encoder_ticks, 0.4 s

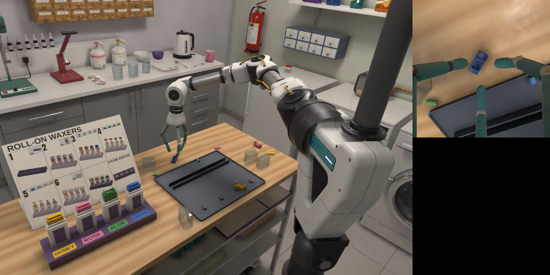R joints 57 94 -79 76 -82 68 1, 357 -672 57, 0 0 -100, -94 34 0, 46, tips 0 -30 199, 25 15 200, -25 15 199. Torso joints 435. Base. Camera 395 517 811, -13 -86 -49, -99 11 6
2701,3118,1144,2914,1111,2827,2055,46,0,-30,199,25,15,200,-25,15,199,435,0,0,2048

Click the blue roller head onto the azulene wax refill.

2693,3111,1137,2908,1114,2814,2048,46,0,-30,199,25,15,200,-25,15,199,435,0,0,2048
